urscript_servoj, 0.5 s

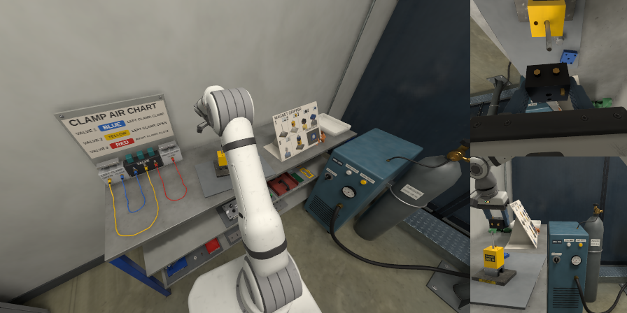R joints 1 37 81 -33 68 107, 668 -127 226, -4 -50 -86, 100 -8 0, 56. Torso joints 548. Camera 2 118 727, 69 -29 -66, -39 -92 0
servoj([0.0257, 0.6415, 1.4071, -0.5718, 1.1856, 1.8714])
rq_move(126)
set_torso([0.548])

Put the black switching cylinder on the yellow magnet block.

servoj([-0.0081, 0.6611, 1.3409, -0.5453, 1.2751, 1.9296])
rq_move(149)
